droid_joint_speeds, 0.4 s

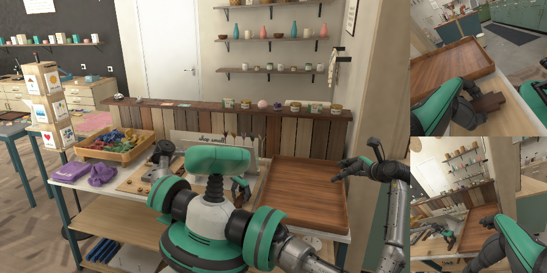R joints 104 108 -46 108 -37 78 -144, 360 -342 399, 1 82 -58, 100 -1 0, 96, tips 15 -12 123, 21 106 124, 4 106 125, -13 107 122, -28 104 102. L joints -53 134 52 95 146 -51 -48, 497 112 27, -31 -7 -95, -28 96 2, 33, tips 15 -22 124, 23 -70 125, 6 -71 125, -10 -40 59, -21 -40 54. Torso joints 152. Base. Camera -586 -459 924, 75 53 -40, 56 -83 -5

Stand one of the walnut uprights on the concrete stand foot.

[0.00, 0.00, 0.00, 0.00, 0.00, 0.00, 0.00, 0.00, 0.000, 0.000, 0.000, 0.000, 0.000, 0.000, 0.000, 0.000, 0.000, 0.000, 0.000, 0.000, 0.000, 0.000, 0.000, 0.10, -0.02, 0.00, 0.04, -0.01, -0.04, 0.08, 0.81, 0.000, 0.000, 0.000, 0.000, 0.000, 0.000, 0.000, 0.000, 0.000, 0.000, -0.002, -0.005, -0.001, -0.002, -0.004, 0.000, 0.000, 0.000, 0.000]
